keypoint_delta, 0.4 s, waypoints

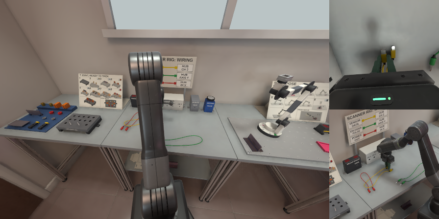R -40 557 645, 0 100 1, 0 1 -100, 14. Base. Head -6 36. Camera 589, 0 59 81, 100 0 0

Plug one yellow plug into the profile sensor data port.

R457441527491499491507499508 B500500500
